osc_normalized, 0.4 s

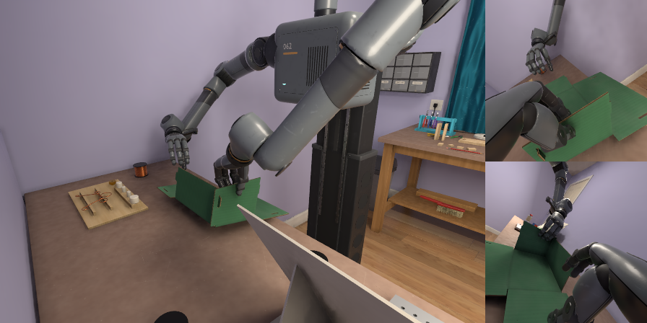R 411 -277 120, 15 54 -83, 32 77 56, 68, tips 16 4 123, 27 89 125, 6 89 125, -16 89 121. L 403 30 131, -13 -9 -99, 2 100 -9, 0, tips 18 -39 122, 24 -53 124, 6 -52 124, -13 -51 120. Base. Camera 780 574 445, -56 -76 -34, -80 60 -2

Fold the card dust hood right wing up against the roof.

[-0.034, -0.086, -0.100, 0.047, -0.046, 0.160, -0.50, -0.001, -0.009, 0.000, 0.001, 0.009, 0.000, 0.000, 0.016, 0.000, -0.001, 0.007, 0.000, -0.037, 0.001, 0.028, -0.029, -0.068, 0.004, 1.00, 0.000, 0.000, 0.000, 0.000, 0.000, 0.000, 0.000, 0.000, 0.000, 0.000, 0.000, 0.000, 0.000, 0.000, 0.000]
